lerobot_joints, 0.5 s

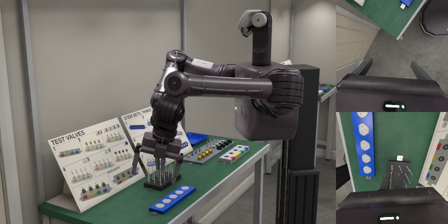R joints 108 26 -123 107 -62 8 -74, 442 -106 900, 0 0 -100, 88 -47 0, 12. L joints 143 70 -138 101 -74 18 -159, 500 385 1060, 23 -14 -96, -96 12 -25, 110. Torso joints 739. Base. Camera 571 1554 1519, -10 -97 -22, -99 10 -2
{"right_j1.pos": 108.3, "right_j2.pos": 26.2, "right_j3.pos": -123.3, "right_j4.pos": 107.0, "right_j5.pos": -61.5, "right_j6.pos": 8.5, "right_j7.pos": -73.9, "right_grip.pos": 11, "left_j1.pos": 143.4, "left_j2.pos": 69.7, "left_j3.pos": -137.7, "left_j4.pos": 101.0, "left_j5.pos": -74.1, "left_j6.pos": 18.0, "left_j7.pos": -159.3, "left_grip.pos": 100, "t1.pos": 738.6, "forward.pos": 0.0, "left.pos": 0.0, "turn_left.pos": 0.0}

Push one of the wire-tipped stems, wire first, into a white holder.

{"right_j1.pos": 105.7, "right_j2.pos": 25.1, "right_j3.pos": -125.2, "right_j4.pos": 105.2, "right_j5.pos": -59.1, "right_j6.pos": 6.5, "right_j7.pos": -79.6, "right_grip.pos": 11, "left_j1.pos": 143.4, "left_j2.pos": 69.7, "left_j3.pos": -137.7, "left_j4.pos": 101.1, "left_j5.pos": -74.1, "left_j6.pos": 18.0, "left_j7.pos": -159.3, "left_grip.pos": 100, "t1.pos": 738.6, "forward.pos": 0.0, "left.pos": 0.0, "turn_left.pos": 0.0}
